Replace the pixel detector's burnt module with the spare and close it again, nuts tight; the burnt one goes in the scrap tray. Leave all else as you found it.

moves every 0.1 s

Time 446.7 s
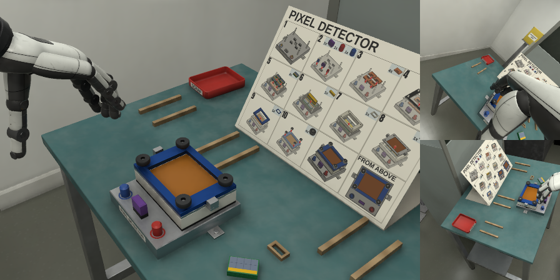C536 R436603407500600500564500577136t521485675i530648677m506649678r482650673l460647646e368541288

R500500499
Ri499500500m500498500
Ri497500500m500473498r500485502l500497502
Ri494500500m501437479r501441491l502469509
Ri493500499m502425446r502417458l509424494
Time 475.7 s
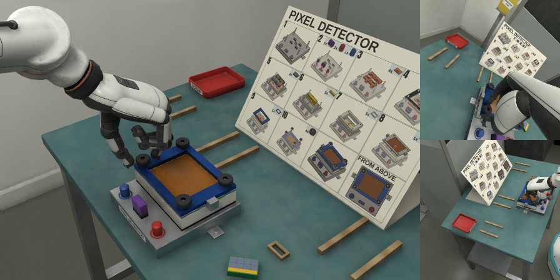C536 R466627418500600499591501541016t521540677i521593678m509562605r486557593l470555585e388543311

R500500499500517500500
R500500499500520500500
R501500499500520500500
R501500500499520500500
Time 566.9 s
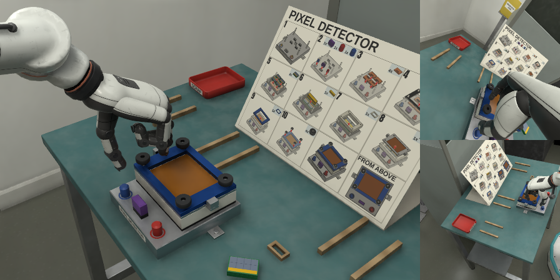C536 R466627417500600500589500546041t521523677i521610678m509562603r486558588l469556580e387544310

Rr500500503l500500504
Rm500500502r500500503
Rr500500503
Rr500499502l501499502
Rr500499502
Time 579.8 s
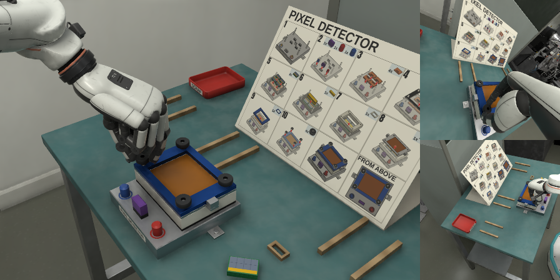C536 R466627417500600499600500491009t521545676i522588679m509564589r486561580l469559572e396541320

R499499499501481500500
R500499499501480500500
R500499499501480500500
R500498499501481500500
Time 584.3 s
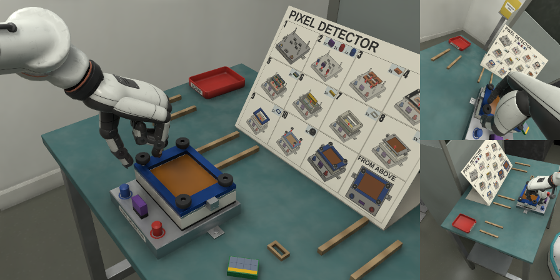C536 R466626417500600500588500547024t521535677i522598678m509562593r486558583l469557575e387544310

Rt500487500i500512500m500499510r500500506l501499507
Rt500493500m500500508r500500503l500500504
Rm500500505r500500503l500500503
Rr500500503
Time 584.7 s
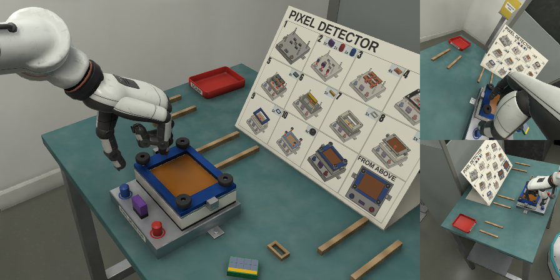C536 R466627417500600500588500547042t521523677i522610678m509562603r486558589l469556582e387544310

Rr500500503
Rr500499502l501499502
Rr500499502
Rl500500501
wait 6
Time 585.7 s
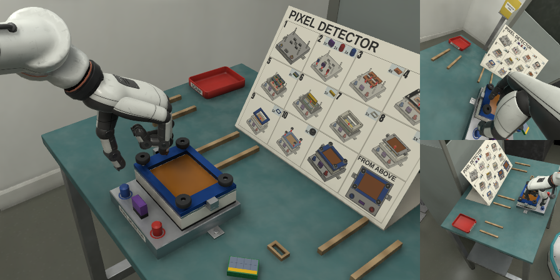C536 R466626417500600500588500547042t521522677i522610678m509562605r486557594l470556585e387544310

R500501499t500501500
R501501499t500505500i500496500m500500499r500500499l500500499
Rt500503500i500498500m500500501r500501500
R501501500t500507500i500493500
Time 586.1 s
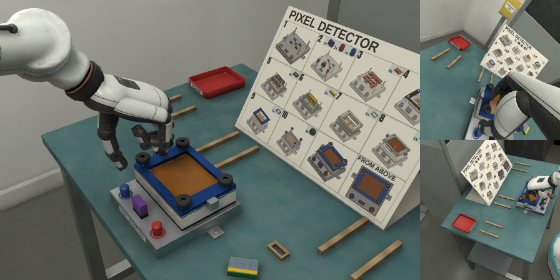C536 R466627417500600500588500547037t521526677i522607678m509562605r486557594l470556584e387544310

R501501499t500511500i500489500
R501501498t500503500i500497500m499500500
R500500498500500501500t500507499i500494499m500500496r500500497l501500498
Rt500503500i500496500m500501500r500499500l500500501
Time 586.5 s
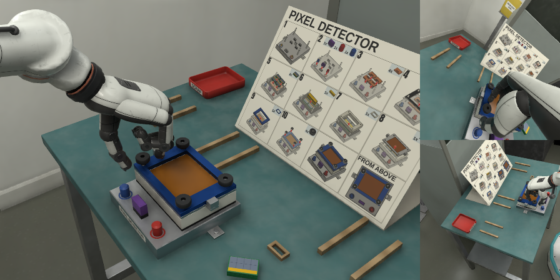C536 R467627417500600500588500547026t521533677i522600678m509562604r486558593l470556584e386544310

R500500500500500500500t500501500i500498500m500500501l500500501
Rt500504499i500494499m500500499r500500498l500500499
Rt500501500i499499500m500500501r500501500l501500500
Rt500504499i500496499m500500499r500500499l500500499
Rt500502501i500498501m500500502r500500502l500500501
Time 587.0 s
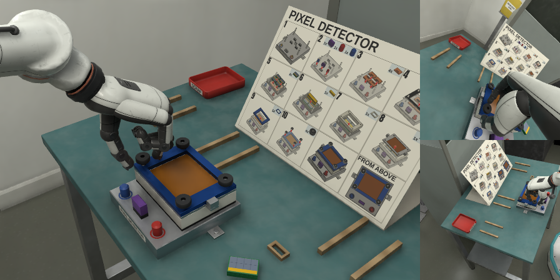C536 R466627417500600500588500547019t521538676i522595678m509562604r486557593l470556584e387544310

Rt500503500i500497500l500500501
Rt500503500i500497500
Rt500504500i500495500
hold
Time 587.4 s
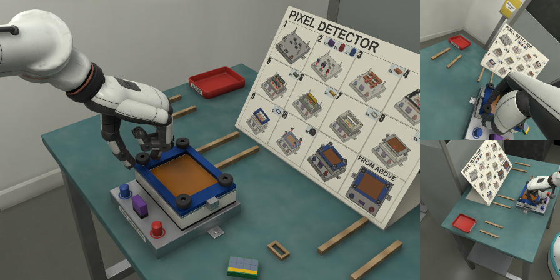C536 R466627417500600500588500547013t522542676i522591678m509562605r486557594l470556585e387544310

Rt500503500i500496500
Rt499503500i500494500
R500499499500499500500t500504500i500499500
R500499499500494500500t500502499i500496498m500500499r500500499
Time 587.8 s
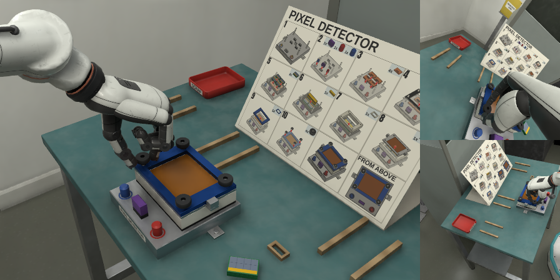C536 R467627417500600500588500547010t521544677i522588679m509562605r486557594l470556585e386544310

R500500499500488500500t500505498i501492497m500500496r500500497l500500497
R500500500500483500500t500508498i501489497m500499495r500500496l501500496
R500499500500479500500t500508498m500500495r500500496l501501496
R500499499500478501500i502490497m500500495r500500496l501501496
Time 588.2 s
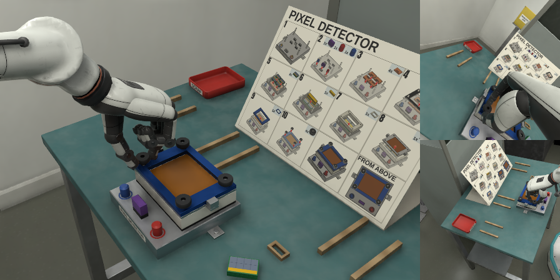C536 R466627417500600499574501567008t522545676i522588678m509562601r486557590l470556581e383544310

R500499499501479501500m500500496r500500496l501501497
R500499499501479500500m500500496r500501496l500501497
R500499500501478500500m500500496r500501496l500501497
R500500500500477501500m500500496r500501496l500501497
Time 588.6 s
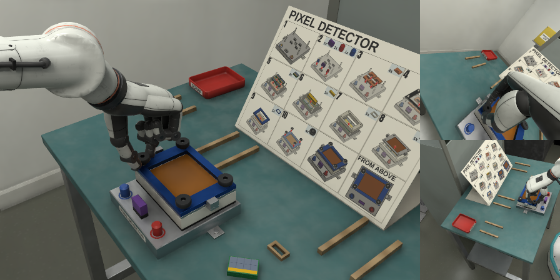C536 R466627417501600499548501587008t522545676i522588678m510562595r486558585l470558576e382543315

R500500500500476501500m500500496r500501496l500501497
R500499500501475501500m500501496l500501497
R500499499501473501500r499502498
R500499499501473501500m500502498l500501499
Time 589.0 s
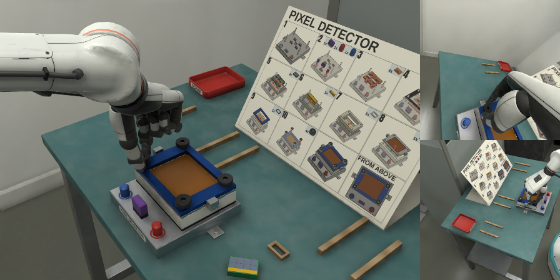C536 R466627417501600499512501599009t522545676i522588678m510563590r486559581l469559573e387541322

R500499500500473501500
R500499499500473501500r500502499
R500499499500477502500
R501498499499483502500
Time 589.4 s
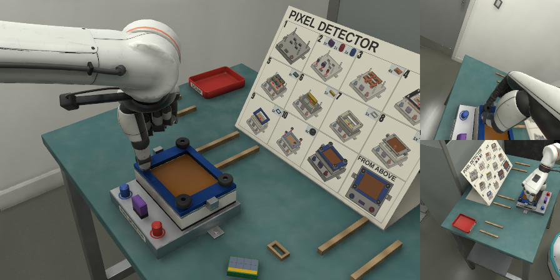C536 R466627417501600500473500596009t522545676i522588678m510564589r486561580l469560572e397540330

R501498499499490501500
R500499499
hold
hold
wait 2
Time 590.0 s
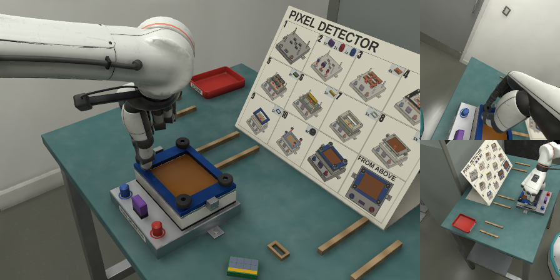C536 R466627417500600500465500594009t522545676i522588678m510564589r486561580l469560572e400540332

hold
Rt500505499i501493498
Rt500501500i500498500
Rt500499500i500501500
Rt500499500i500501500
Rt500498500i500501500
R500499499t500497500i500502500
Rt500494500i500506499m500500503r500499502l500499502
Rt500494500m499498509r500500505l501496504
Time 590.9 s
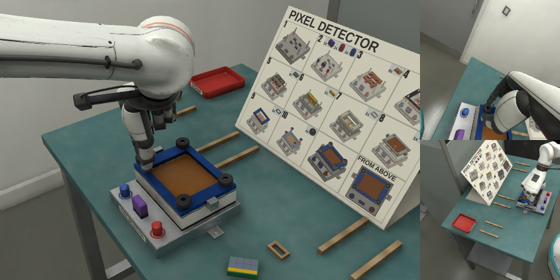C536 R467627416500600500465501594015t522542676i522592678m510564589r486561580l469560572e400540332

Ri499504500m499499506r500499506l500498506
Rm499501506r500499504l501497506
R500500499500503500500m500502505r500496506l501499507
R500500499500511500500m500500503r500497505l501499506
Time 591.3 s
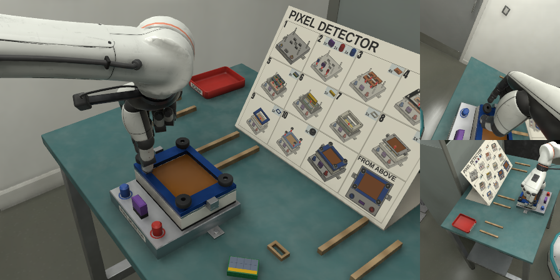C536 R467627416500600499467501594022t522537676i521598678m509564599r486559588l470555581e399540331

R499500499500520500500m500500503r500498505l501500503
R499499499500527500500m500500503r500500503l500500501
R499499500500531499500r500500503
R499499500501531498500m500500502l500500501
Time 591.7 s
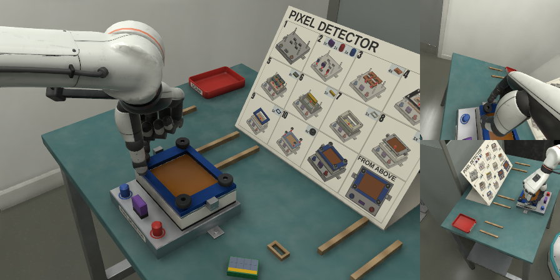C536 R467627416499600498504502600022t522537676i521597678m509564602r486557593l470555584e390541325

R500499499501527498500m500499502
R500499499500524499500
R500499500500524499500m500499502
R499499500500523499500
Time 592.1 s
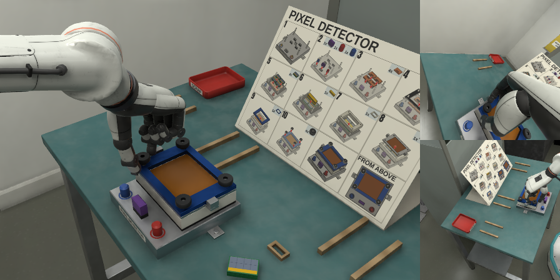C536 R467628416499600499538502592022t522537676i521597678m509562604r486557594l470555585e383543317

R499499500500521499500
R500499501500521498500
R500499501500521499500
R500499500500521499500
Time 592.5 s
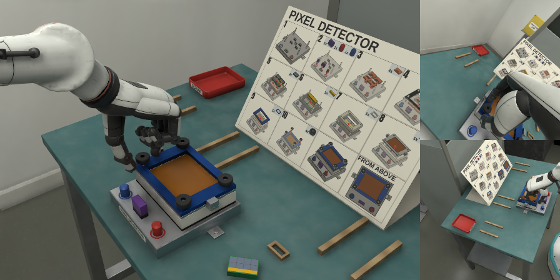C536 R467627417499600500570501572021t522537676i521597678m509562605r486557594l470555585e383544311

R500499499500522499500
R500499500499523499500
R500500500499524499500
R500500500499527500500
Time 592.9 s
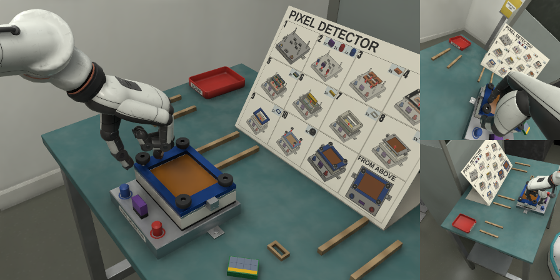C536 R467627417499600500590501543021t522537676i521597678m509562605r486557594l470555585e387543310

R500500500499533500500
R501500501499538499500
R501501501499542499500
R501500501498545500500
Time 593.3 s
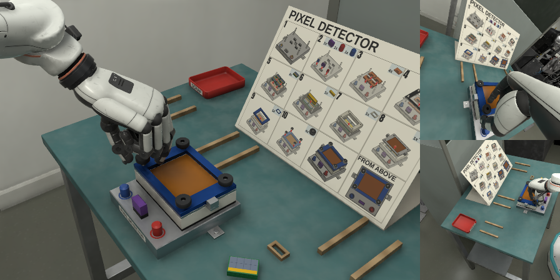C536 R467627417500600502599500488021t522537676i521597678m509562605r486557594l470555585e396541321

R500500501498545501500
R500501500498546501500
R500502500498546501500
R500502500499543501500
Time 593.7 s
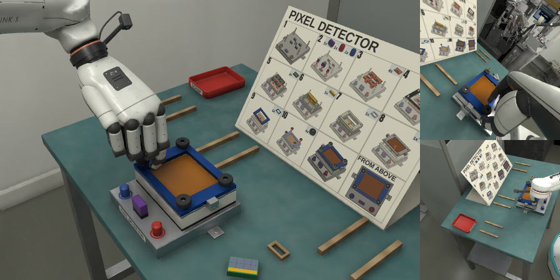C536 R467627417501600501575500433021t522537676i521597678m509562605r486557594l470555585e404540342

R500501500499535501500
R500501499499524502500
R500501499499513502500
hold
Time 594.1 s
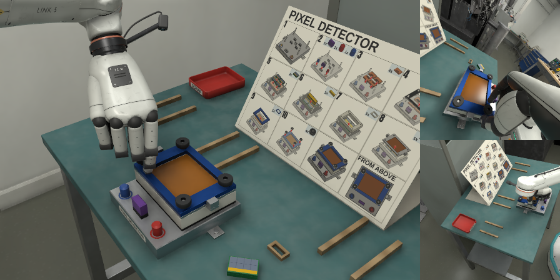C536 R467628417500600500535500406021t522537676i521597678m509562605r486557594l470555585e409543353

hold
Rt500502500i500496500
Rt500504500i500495500
Ri500495500
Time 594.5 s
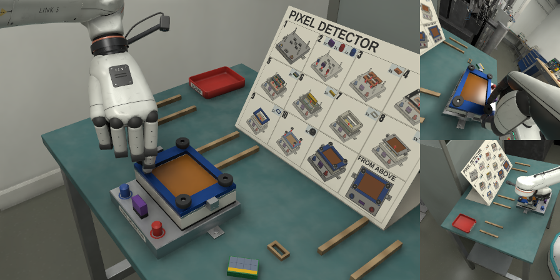C536 R467628417499600500535500406018t522539676i522594678m509562605r486557594l470555585e410543353

Rt499503500i500495500
Rt499503500i500495500
Rt500503500i500494500
Rt500503500i500494500
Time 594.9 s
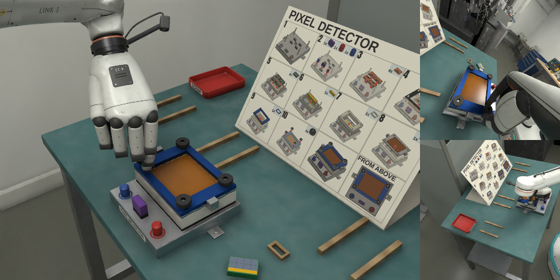C536 R467628417499600500535500406012t521542676i522589678m509562605r486557594l470555585e410543353

R500499499t500498500i501494500
R500499499500499500500t500501500i500497499
R500499499500493500500t500506499i501494498m500500498r500501497l500501498
R500500500500486500500t501511498i502491497m500499495r500500496l501501496
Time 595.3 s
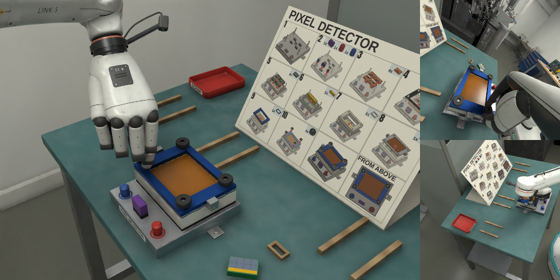C536 R467628417499600500539500408008t521543676i522584678m509562605r486557593l470555584e409543352

R500499499500479500500t501510498i502490497r500500496
R500499499501473499500m500500495r500500496l501501496
R500499499501471499500m500500495r500500496l501501496
R499499499501471500500m500500496r500501496
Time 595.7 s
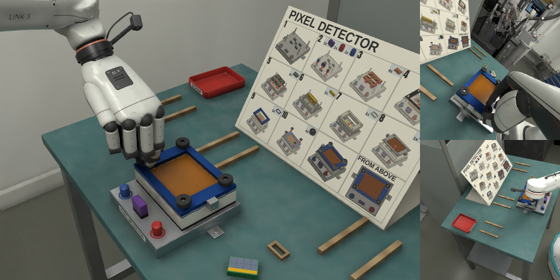C536 R467628417499600500571500429007t522544676i523583678m509562598r486557588l471557579e404540343

R499498499500471500500m500500496r500501496l500500497
R499498499500471499500m500500496r500501496l500500497
R500499499501471499500m500500496r499501496l500500497
R500499498501471500500m500501496r499501497l500501497
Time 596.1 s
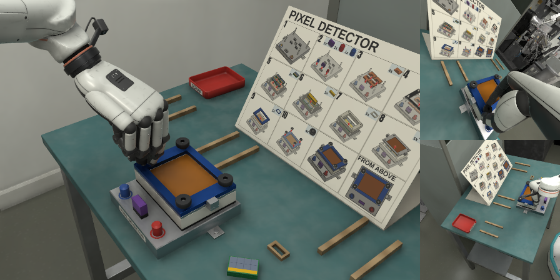C536 R467628417500600499594500467007t522544677i523583678m509562593r486558582l470557575e399540329

R499498498501472500500
R499498498501472500500m500502498r500502498l499501499
R500498498501471500500
R501498498501470500500
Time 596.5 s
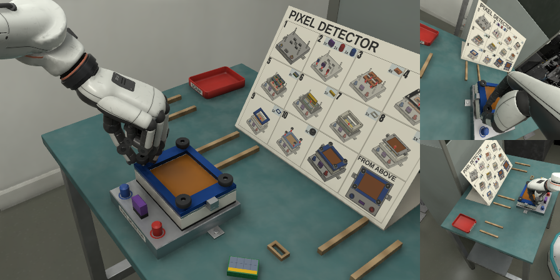C536 R467627417499600498599501511008t523545677i523584678m509564590r486560580l469559573e393541317

R501499498502471500500
R500499498502472500500
R500499497501474500500
R501498498501475500500
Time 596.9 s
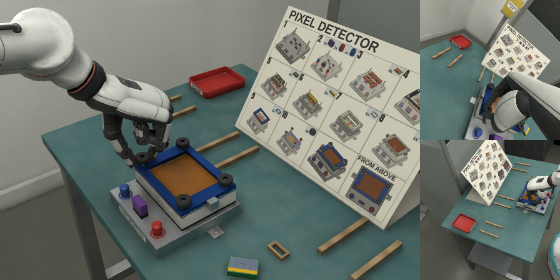C536 R467627417499600498588501548008t523545677i523584678m509564589r486560580l469559573e386543311

R501499498501477500500
R500499498501479500500
R500500498501479501500t498509497r499501499l501501499
R501500498501478501500
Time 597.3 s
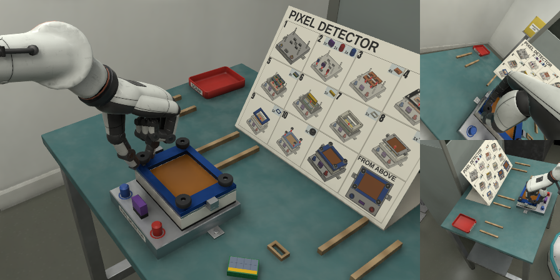C536 R466627417500600498563501578007t522545676i523584678m509564589r486560580l469559573e383544312

R501500498501479501500
R501500498501478501500
R501500498501477501500
R501499498501476501500
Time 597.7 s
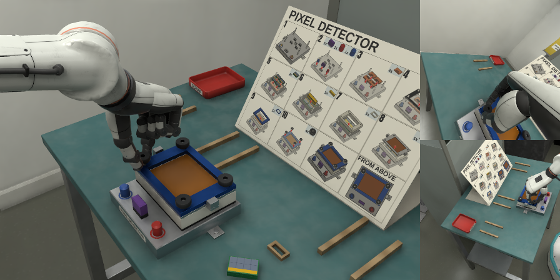C536 R466627417501600499537501593007t522546676i523585678m509564589r485561579l469560572e384542318

R501499498500474501500t499507499
R501499499500472501500
R502500499500471502500
R502500499500472502500
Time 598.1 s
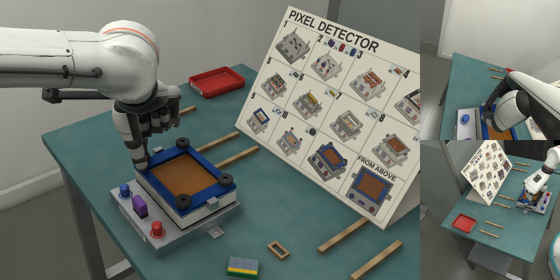C536 R466627417502600500497500600007t521546676i523585678m509564589r485561579l469560572e392540326

R502500499500477502500
R502500499499482501500
R502500499499490501500
hold
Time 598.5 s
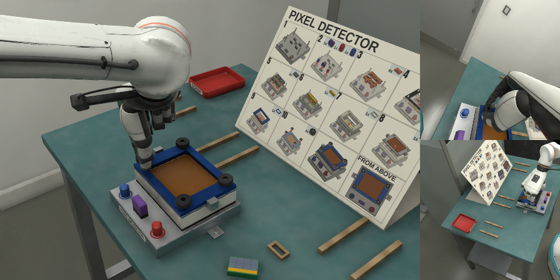C536 R466627417501600500465501594007t521546677i523585678m509564589r485561579l469560572e399540331

hold
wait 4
R501499499
R501498499
R501497499
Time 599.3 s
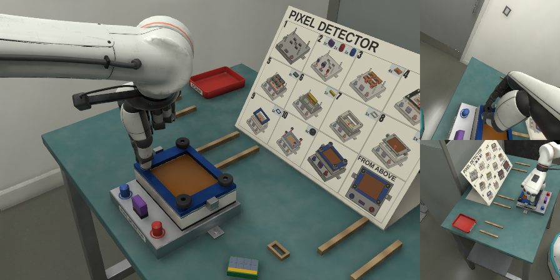C536 R466627417500600499465501593007t521546677i523585678m509564589r485561579l469560572e400540332

R501497498
R501497499t501508498
hold
R501497499
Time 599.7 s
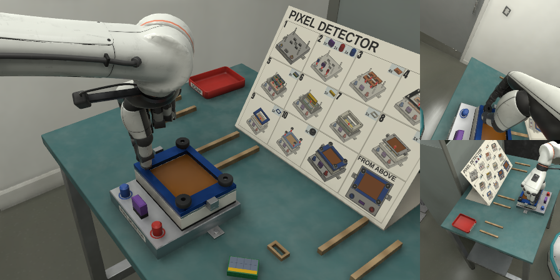C536 R466626417501600499465501594007t521546677i523585678m509564589r485561579l469560572e400540332

R501497499
R500497500
R499495500
R499494499
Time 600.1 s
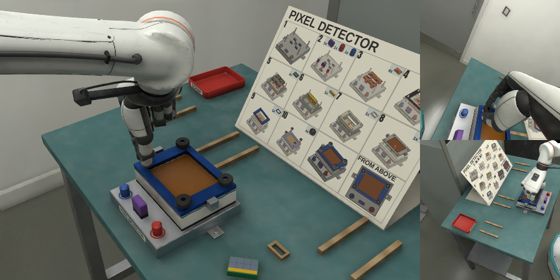C536 R467625417500600499465501594008t521545677i523584678m509564589r485561579l469560572e399540332

R500493499
R500494499
R500494500
R500496500
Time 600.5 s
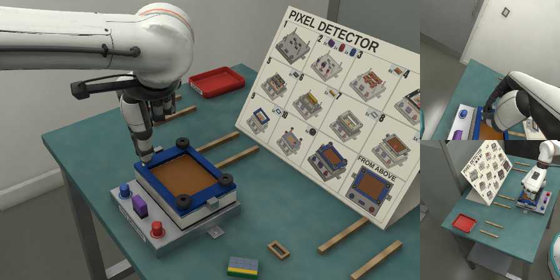C536 R466622417500600499465501594008t521545677i523584678m509564589r485561579l469560572e399540331

hold
hold
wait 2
R499499499
hold
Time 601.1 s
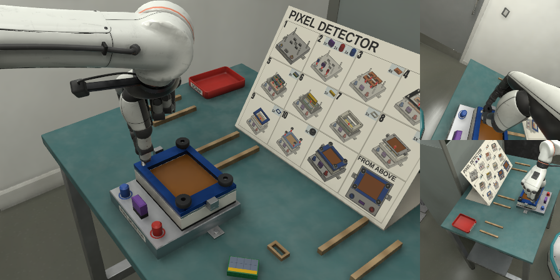C536 R466622417500600499465501594008t521545677i523584678m509564589r485561579l469560572e399540331

hold
hold
R500497500
R499494500
R498492500500501500500
